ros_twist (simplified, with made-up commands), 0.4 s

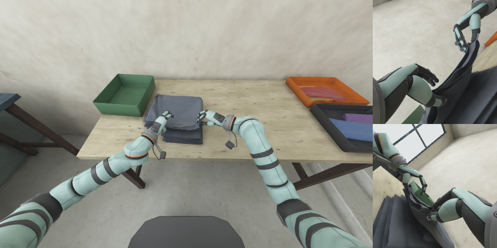R 526 -56 905, 35 57 -74, 40 63 67, 2, tips 12 29 106, 18 44 106, 1 43 107. L 542 74 890, 71 -34 -62, -55 27 -79, 35, tips 13 -14 105, 18 -62 105, 4 -62 105. Base. Head 0 40. Camera 169 0 1318, 64 0 -77, 0 -100 0

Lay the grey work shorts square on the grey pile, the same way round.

right_twist: {linear: {x: 0.000, y: 0.000, z: 0.000}, angular: {x: 0.00, y: 0.00, z: 0.00}}
right_gripper: {position: 0.000}
right_thumb: {thumb_x: 0.000, thumb_y: 0.000, thumb_z: 0.000}
right_index: {index_x: 0.000, index_y: 0.000, index_z: 0.000}
right_middle: {middle_x: 0.000, middle_y: 0.000, middle_z: 0.000}
left_twist: {linear: {x: -0.017, y: 0.006, z: -0.016}, angular: {x: 0.00, y: 0.00, z: 0.00}}
left_gripper: {position: 0.021}
left_thumb: {thumb_x: 0.001, thumb_y: -0.013, thumb_z: 0.000}
left_index: {index_x: 0.000, index_y: 0.016, index_z: 0.000}
left_middle: {middle_x: 0.000, middle_y: 0.016, middle_z: 0.000}
cmd_vel: {linear: {x: 0.000, y: 0.000}, angular: {z: 0.000}}
head: {pan: 0.00, tilt: 0.00}
